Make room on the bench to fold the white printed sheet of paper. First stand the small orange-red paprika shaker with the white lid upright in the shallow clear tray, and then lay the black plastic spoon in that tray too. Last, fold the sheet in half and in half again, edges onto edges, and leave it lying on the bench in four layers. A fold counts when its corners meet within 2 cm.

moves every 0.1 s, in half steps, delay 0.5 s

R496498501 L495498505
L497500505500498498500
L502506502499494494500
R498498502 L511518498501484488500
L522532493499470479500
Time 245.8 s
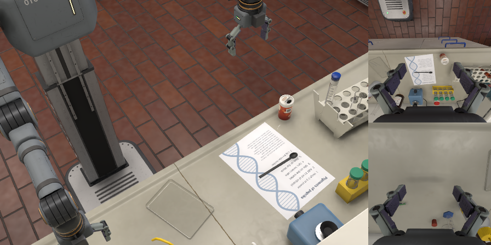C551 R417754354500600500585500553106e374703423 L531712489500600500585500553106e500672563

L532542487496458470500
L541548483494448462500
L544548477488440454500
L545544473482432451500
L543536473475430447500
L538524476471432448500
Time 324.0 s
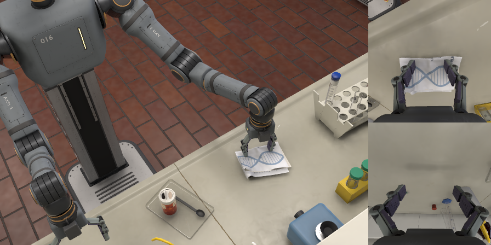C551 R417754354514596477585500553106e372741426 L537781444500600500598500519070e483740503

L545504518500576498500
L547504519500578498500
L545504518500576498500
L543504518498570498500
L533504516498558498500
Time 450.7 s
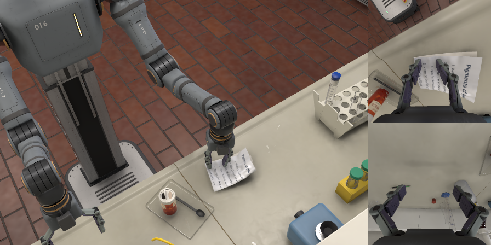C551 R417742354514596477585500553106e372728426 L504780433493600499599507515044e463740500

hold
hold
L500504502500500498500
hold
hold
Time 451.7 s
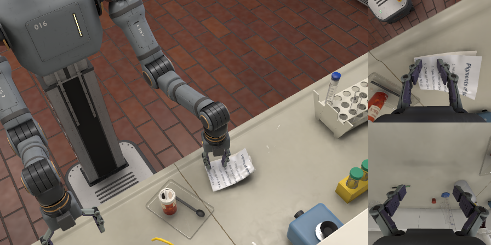C551 R417742354514596477585500553106e372728426 L503780433500600500599500515044e460742499

L501496504497500524500
L501496504497500522504
L498498502
L496500501498500508500
hold
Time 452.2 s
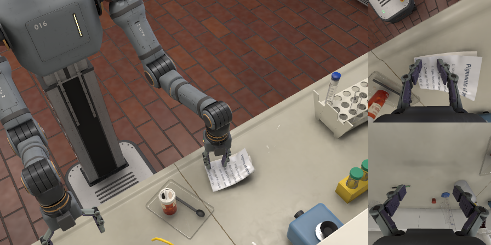C551 R417742354514596477585500553106e372728426 L504780433495600499599505515044e462741500

hold
hold
L496500501500500498505
L492502500501500496500
L491502502502500492500
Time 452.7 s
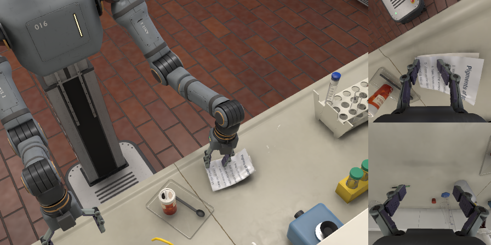C551 R417742354514596477585500553106e372728426 L504780433483598497597518515049e467738500

L493504503503500488500
L495504503503500486500
L496504501502500484500
L496504501502500484500
L498504502501500486500
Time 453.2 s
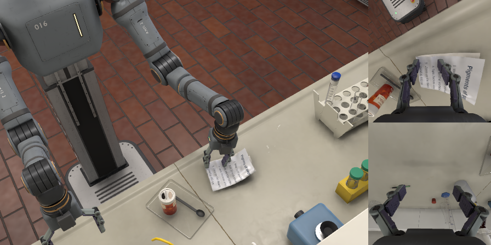C551 R417742354514596477585500553106e372728426 L503780433484599497597517515054e466739500

L498506502503500488500
L498506502503500488500
L498504502
hold
L500504502500500498497
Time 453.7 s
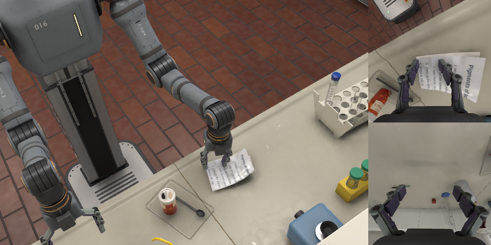C551 R417742354514596477585500553106e372728426 L503780433493600499599507515054e462741500

L500504502500500500496
L500504502500500500508
L500504502500500500490
L500504502500500500504
hold
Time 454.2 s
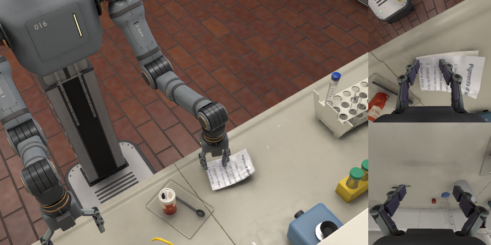C551 R417742354514596477585500553106e372728426 L502781432500600500599500515055e459742499

hold
L500502502502500500497
hold
hold
hold
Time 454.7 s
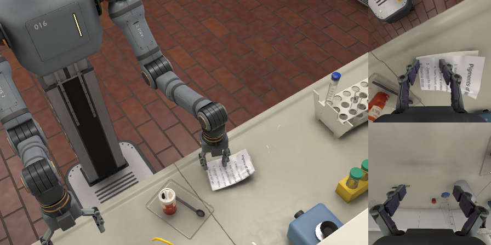C551 R417742354514596477585500553106e372728426 L502781432500600500599500515054e459742499

L500500502
L500496502
L500488502
L500480502498500498500
L503466503494500499500
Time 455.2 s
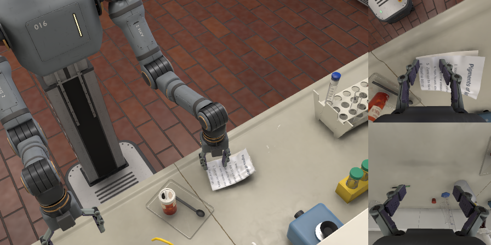C551 R417742354514596477585500553106e372728426 L502781432500600500599500515054e459742499

L508458502488500497500
L514450501480500498500
L519452498474500496540
L530462496461500493540
L536476494449500491540
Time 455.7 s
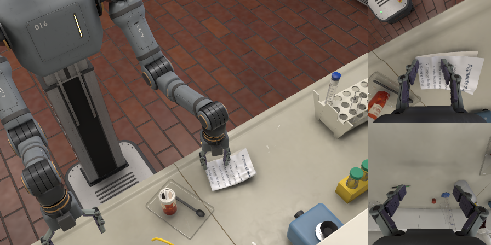C551 R417742353514596477585500553106e372728426 L502778432500600499599500515054e459742499

L542486495439500490540
L542490495436500492537
L534492495446500494500
L524494495458500495500
L513496497474500496500
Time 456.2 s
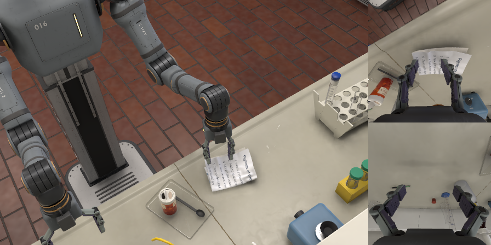C551 R417742353514596477585500553106e372728426 L507770432504597478599499515065e464744509

L506498499486500497500
hold
hold
hold
L496492507500500500460
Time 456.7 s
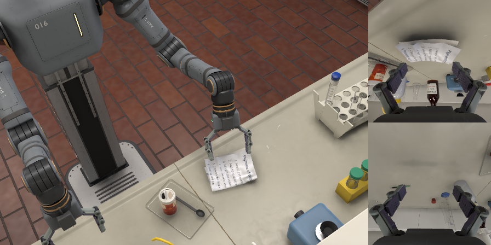C551 R417741354514596477585500553106e372728426 L514769430508584447599500515102e470745527

L497486514500498502460
L499480524496492507460
L501478533492484517500
L504482536485474529460
L509488535479464540460
